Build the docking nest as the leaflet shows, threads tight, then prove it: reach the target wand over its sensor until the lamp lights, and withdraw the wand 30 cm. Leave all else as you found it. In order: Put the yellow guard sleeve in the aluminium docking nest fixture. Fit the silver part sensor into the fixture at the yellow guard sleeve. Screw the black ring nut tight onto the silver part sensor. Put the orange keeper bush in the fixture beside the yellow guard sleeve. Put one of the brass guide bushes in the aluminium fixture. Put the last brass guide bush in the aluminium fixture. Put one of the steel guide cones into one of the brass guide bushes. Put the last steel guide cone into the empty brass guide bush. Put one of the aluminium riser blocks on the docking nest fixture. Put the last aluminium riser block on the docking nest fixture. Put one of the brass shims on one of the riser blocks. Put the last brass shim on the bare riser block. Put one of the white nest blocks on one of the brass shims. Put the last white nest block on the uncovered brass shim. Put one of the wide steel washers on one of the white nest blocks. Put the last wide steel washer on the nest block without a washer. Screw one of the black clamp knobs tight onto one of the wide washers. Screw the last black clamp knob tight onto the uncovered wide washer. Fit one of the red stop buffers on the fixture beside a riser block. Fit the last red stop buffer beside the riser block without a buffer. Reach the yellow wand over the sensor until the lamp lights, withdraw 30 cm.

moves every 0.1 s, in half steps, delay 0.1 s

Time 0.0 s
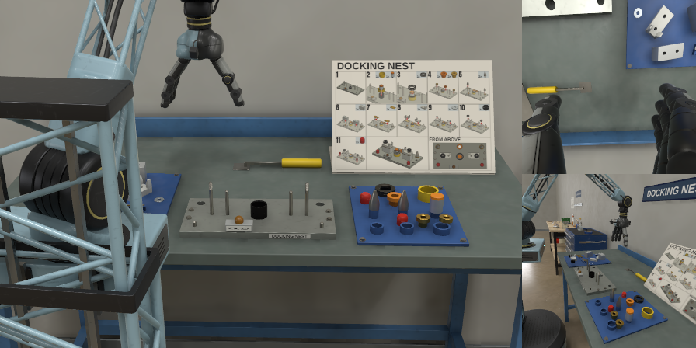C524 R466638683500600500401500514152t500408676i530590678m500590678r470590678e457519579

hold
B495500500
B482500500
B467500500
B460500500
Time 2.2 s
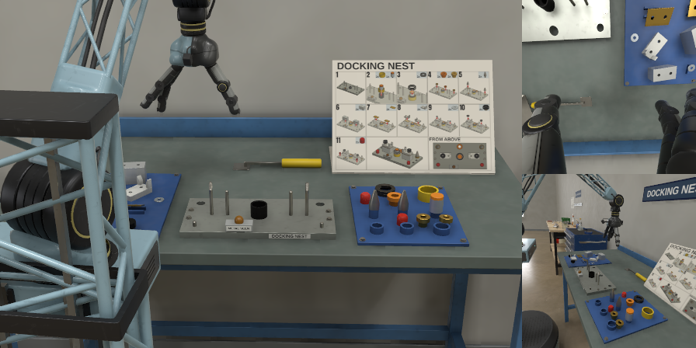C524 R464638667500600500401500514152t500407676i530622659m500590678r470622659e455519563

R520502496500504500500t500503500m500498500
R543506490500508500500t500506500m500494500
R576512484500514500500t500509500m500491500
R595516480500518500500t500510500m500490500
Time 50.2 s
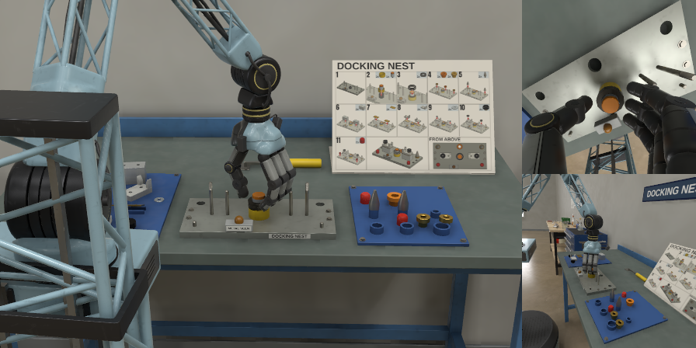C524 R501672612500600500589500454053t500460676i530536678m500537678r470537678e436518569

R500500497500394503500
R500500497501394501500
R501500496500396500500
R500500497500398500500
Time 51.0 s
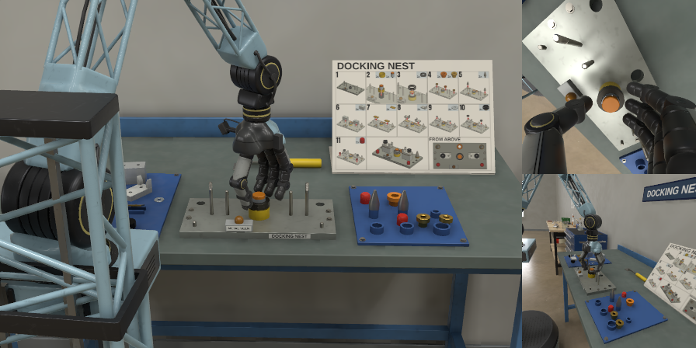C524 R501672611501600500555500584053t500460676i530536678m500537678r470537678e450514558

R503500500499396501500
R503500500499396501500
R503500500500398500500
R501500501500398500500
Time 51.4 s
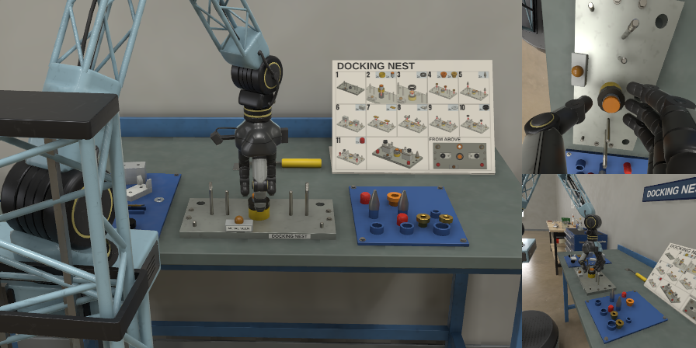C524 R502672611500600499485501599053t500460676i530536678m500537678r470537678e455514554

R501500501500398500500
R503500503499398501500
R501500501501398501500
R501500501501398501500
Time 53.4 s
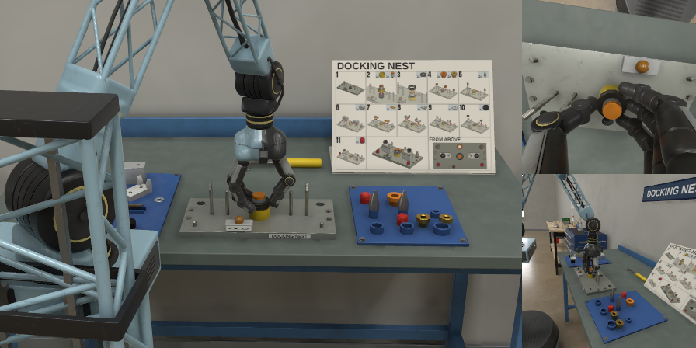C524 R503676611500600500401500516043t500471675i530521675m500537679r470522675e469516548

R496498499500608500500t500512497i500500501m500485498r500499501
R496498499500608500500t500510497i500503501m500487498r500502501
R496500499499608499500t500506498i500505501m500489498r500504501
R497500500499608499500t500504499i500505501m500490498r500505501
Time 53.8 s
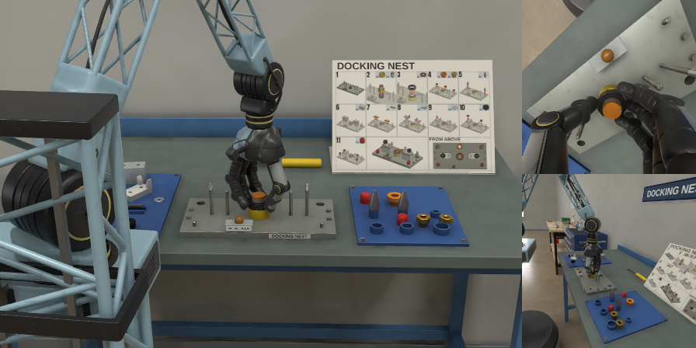C524 R502676611500600500439500579044t500470675i530522676m500537679r470523676e461515553

R497500500499608499500t500501500i500505502m500492499r500505502
R497500500500608500500t500503500i500503501m500491499r500503501
R497500500500608500500t500506498i500501500m500489498r500499500
R497500500500608500500t500507498i500499499m500490498r500499499
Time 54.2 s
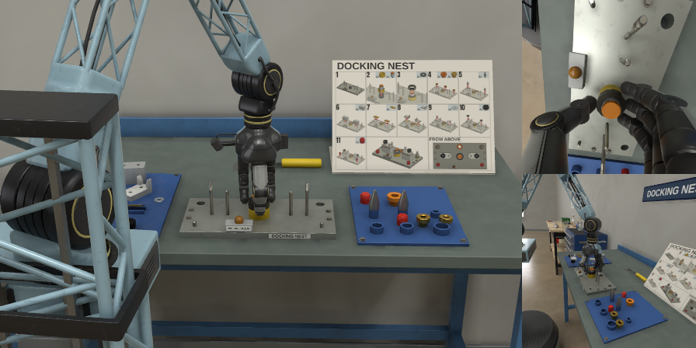C524 R501676611500600500501500600044t500468676i530526678m500536679r470527678e456515556

R499500501499608499500i500499500
R499500501499608499500
R500500500499606499500m500490498
R500500500500606500500t500508498i500499500
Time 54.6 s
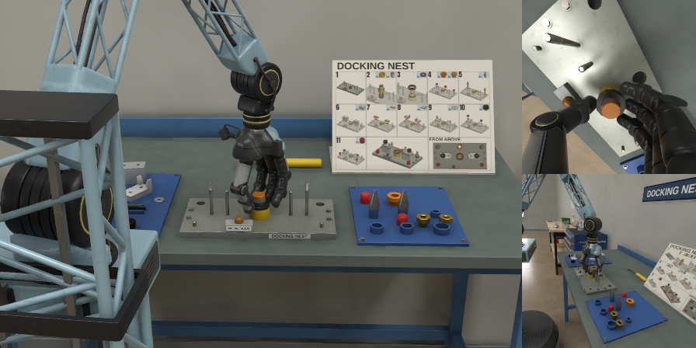C524 R501676611500600500569500572044t500468676i530526677m500536679r470526677e449516561

R500500500500608500500
R500500500500608500500t500507498e458512532
R501500501499608499500
R501500501499608499500
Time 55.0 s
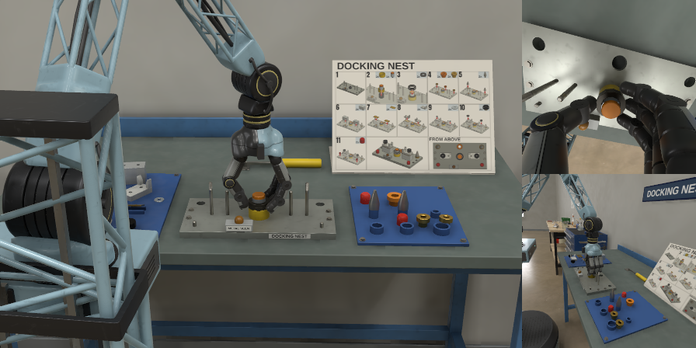C524 R501676612499600500600501505044t500468676i530525677m500536679r470526677e442518567

R501500501500608500500
R503500500500606500500
R503500500500606500500
R503500500499608499500t500508498
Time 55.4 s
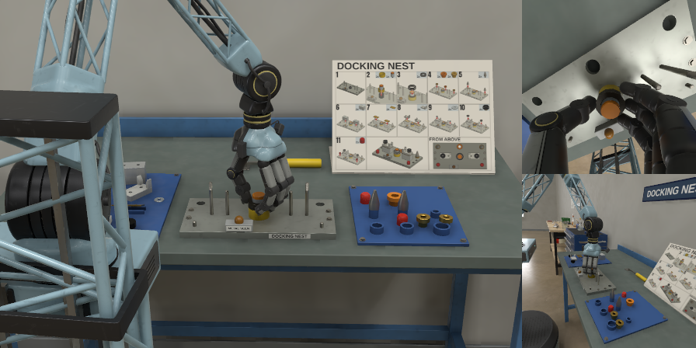C524 R501676612499600500577501436044t500468676i530525677m500535679r470526677e434521573

R503500500499608499500t500509498r500499500
R503500500500608500500
R503500500500606500500
R503500497500604500500
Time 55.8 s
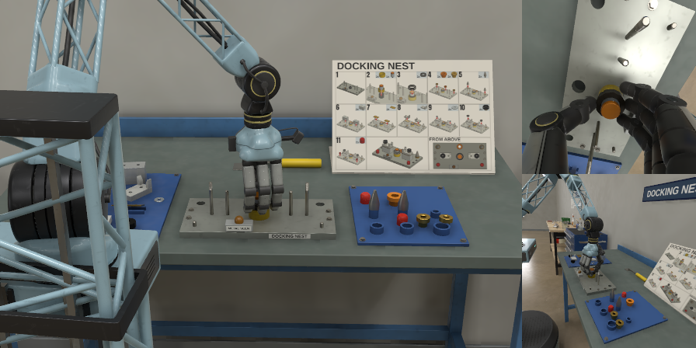C524 R501676612500600501511501401044t500468676i530525677m500535679r470525677e426525580

R501500499499588499500t500505499m500494499
R501500499499550499500t500501500m500499500
R501498499t500499500i500501500m500501500r500501500
R501498499500502500500
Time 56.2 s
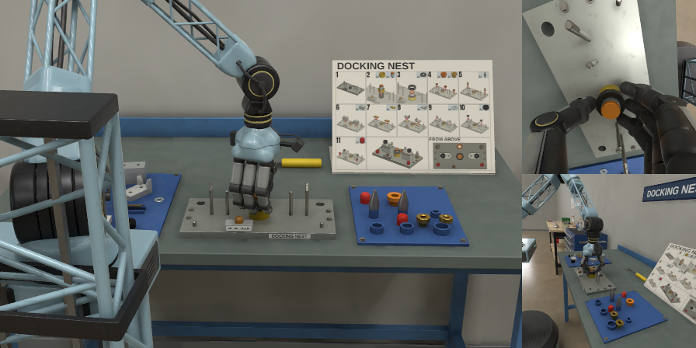C524 R502676612500600500462500407045t500467676i530525677m500536679r470525677e418531586

Rt500499500i500502500m500501500r500502500
Rt500499500i500502500m500501500r500502500
Rt500496500i500505500m500504500r500505500
Rt500493499i500509500m500504499r500509500
Ri500509500m500503499r500509501
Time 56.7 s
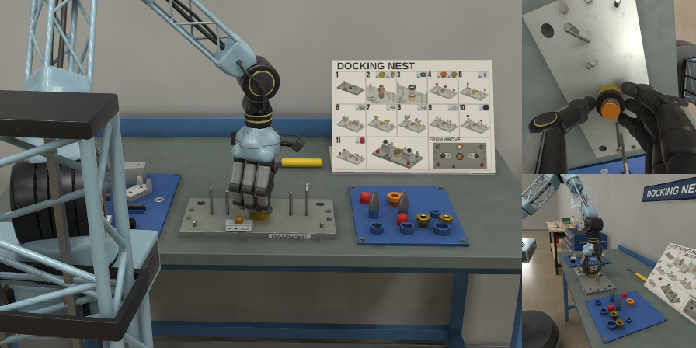C524 R502675612500600500462500408049t500465676i530528677m500538679r470528677e418531586

Rt500497500m500500499
R500500500500498500500m500498500
R500494500500490500500m500497500
R500486500500478500500t500501500
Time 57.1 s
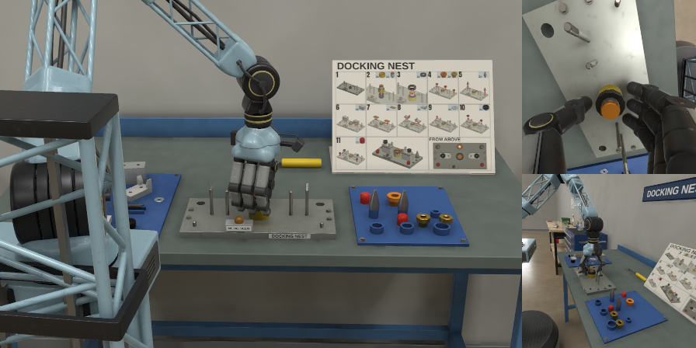C524 R502675612500600500462500407056t500460676i530536678m500540678r470536678e418531586

R497484500500456500500i500501501
R497488500500434500500
R497492500500412500500
R499496499500400500500e536474465
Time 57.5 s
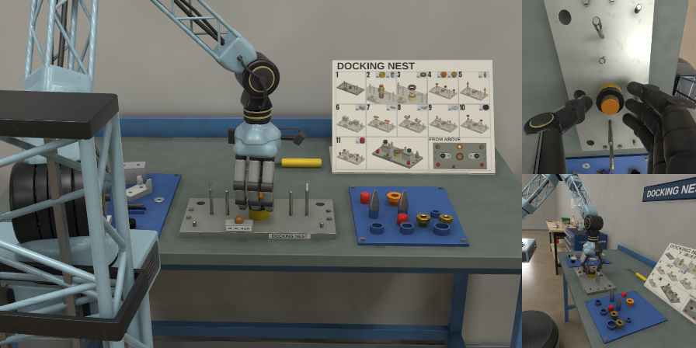C524 R501673612500600500498500400054t500460676i530537678m500538678r470536678e423525579

R499498499500394500500
R499500499500392500500
R499500499499392501500
R497500497499392501500
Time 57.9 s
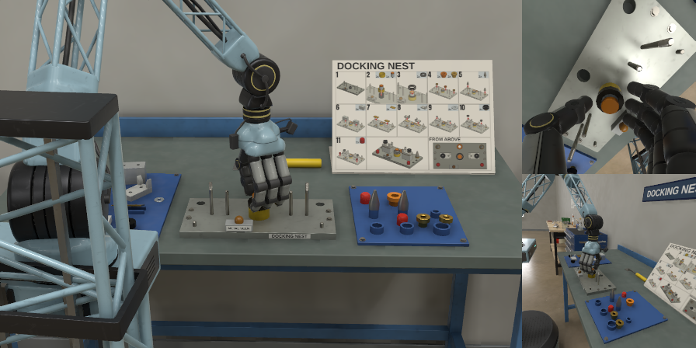C524 R501673612500600500559500419054t500460676i530537678m500538678r470536678e429521574

R497498497500392500500
R501498499501392501500
R501500499500392503500
R500500497499392501500
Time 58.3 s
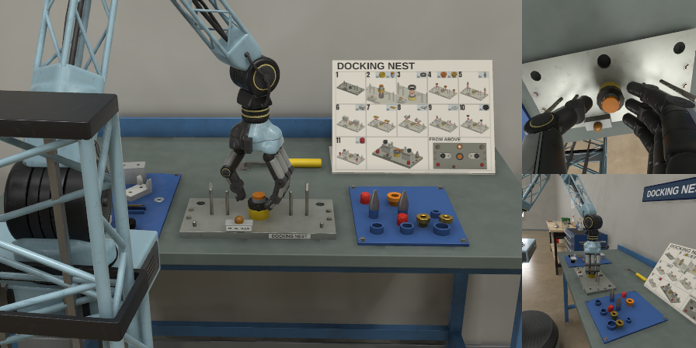C524 R501672612500600500598500482054t500460676i530537678m500538678r470536678e437518567

R500498497500394500500
R500500497500396500500
R503500497501398501500
R501500499501398501500
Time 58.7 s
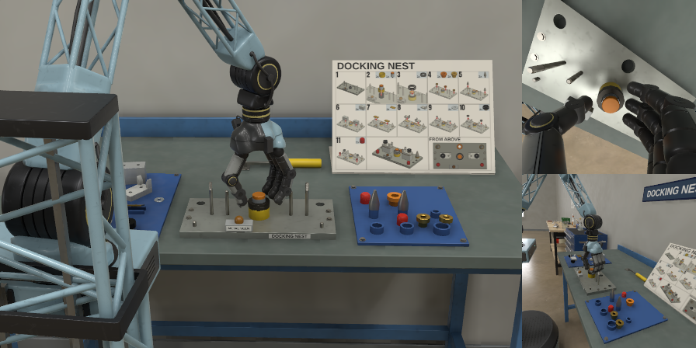C524 R501672611500600500585500553054t500460676i530537678m500538678r470535678e444516562

R503500497500396500500
R501500499500396500500r500501500
R503500500499398501500
R503500500499398501500
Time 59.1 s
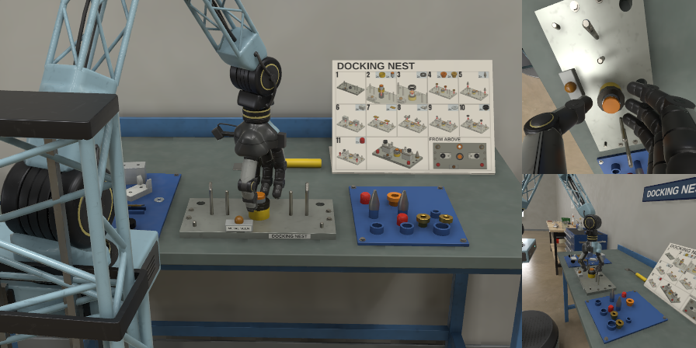C524 R501673611501600500527500596054t500460676i530537678m500538678r470536678e451514557

R503500500500398500500e525498484
R501500501500398500500
R501498501500396500500
R503500503500396500500
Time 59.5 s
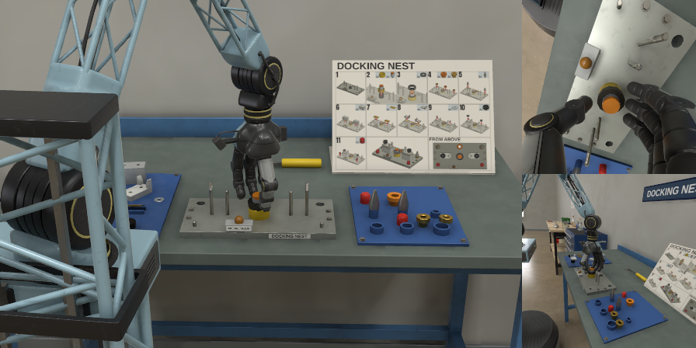C524 R502672611501600500457501590054t500460676i530537678m500538678r470537678e457514553

R501500501500398500500
R501502501500408500500
R500514500500442500500
R500522500500476500500t500502500i500497500m500498500r500499500
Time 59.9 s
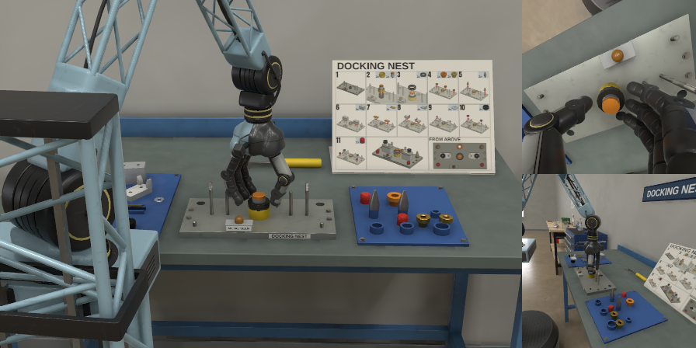C524 R502673611501600500407501536054t500460676i530537678m500538678r470537678e464514549

R500520500t500505500i500494500m500494500r500495500
Rt500509500i500490500m500491500r500492500
Rt500511500i500489500m500499500r500489500
Rt500512500i500488499r500489500
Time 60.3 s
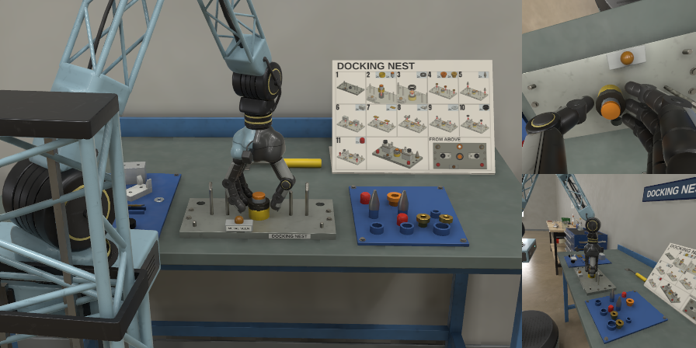C524 R502676611501600500405501531046t500466676i530530678m500535679r470532678e465516551

Rt500499500i500494499r500490500
Ri500495499m500499499r500496500
Ri500497500r500496500
Rt500516496i500495499m500493499r500496499
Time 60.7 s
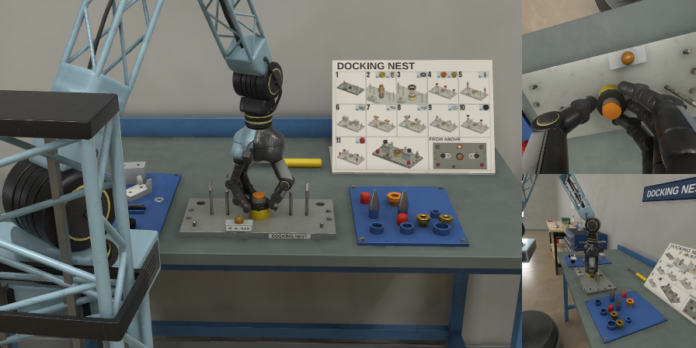C524 R502676611501600500405501531046t500468676i530522678m500537679r470522678e465516551

Rt500528491i500490497m500486497r500490497
Rt500535486i500486494m500482495r500487494
Rt500531487m500480495r500488495
Rt500531487i500489496m500478495r500487495
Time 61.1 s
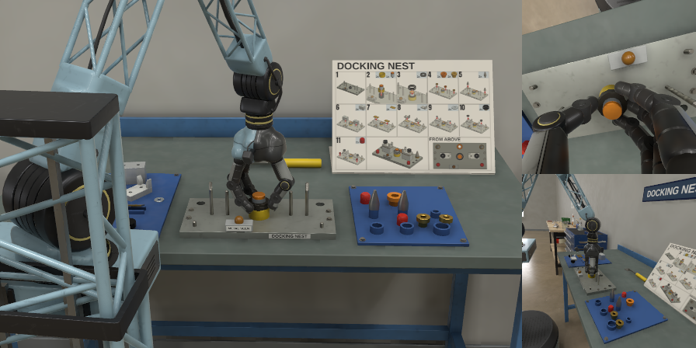C524 R503676611501600500405501531042t500472676i530517676m500537678r470519677e465516551

Ri500490497r500488496
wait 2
R497498500500526500500
R496498499500566500500
R494498500500596500500
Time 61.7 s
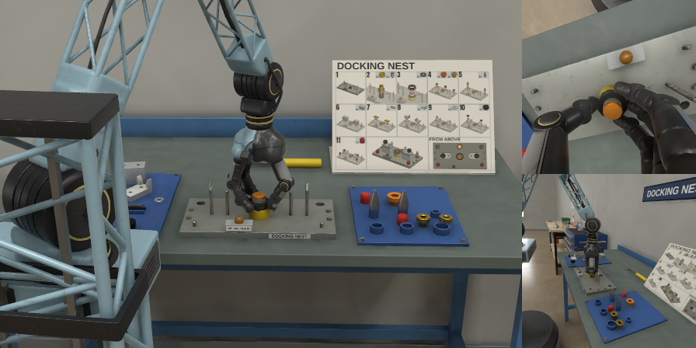C524 R503676611501600500409501542042t500472675i530516676m500537678r470518677e465516551

R494498500500604500500
R494498500500606500500
R496498502500606500500
R496498502500606500500
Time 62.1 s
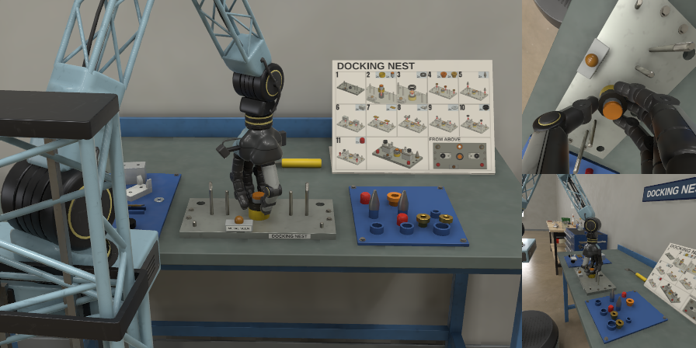C524 R502676610500600500468500595042t500472675i530516677m500537678r470518677e458515556

R497498503499606499500
R497498503499606499500
R499498504500606497500e458506529
R499500504501608499500
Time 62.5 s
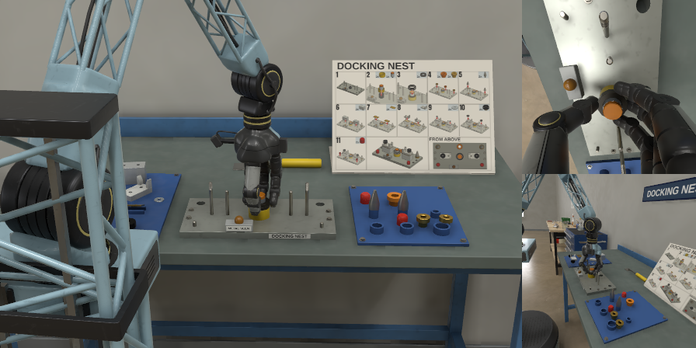C524 R501676610500600499531501595042t500472675i530516677m500537678r470518677e453516559

R500500506500610500500
R502498504500612500500
R502498504499598499500
R503498503499576499500
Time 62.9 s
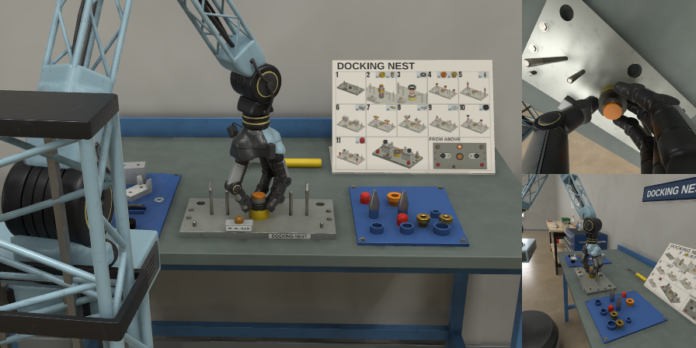C524 R500676611500600500588500548042t500472675i530516677m500537678r470518677e445517565

R504498501500558500500
R506498500500552500500
R506498500500552500500
R506498500500554500500
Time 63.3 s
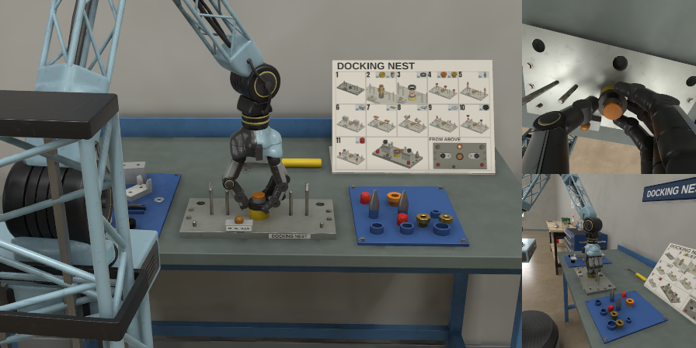C524 R500676612499600500600501508042t500472675i530516677m500537678r470518677e441518568

R506498500500552500500
R504498498499552499500
R504498498499552499500
R505498497500554500500e474510520
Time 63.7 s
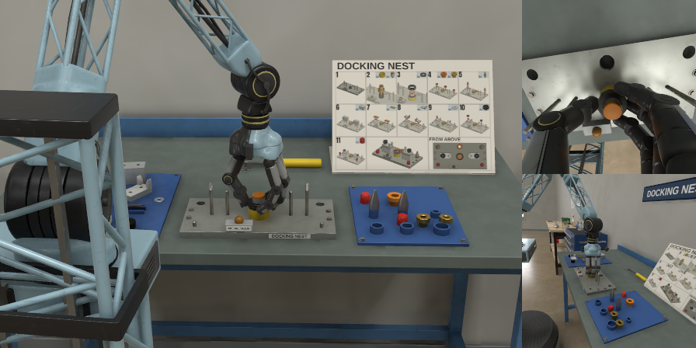C524 R500676612500600500596500473042t500472676i530516677m500537678r470518677e437520571

R505498497500554500500i500491497m500477494r500489496
R505498497500554500500
R505498497500554500500
R505498497500554500500
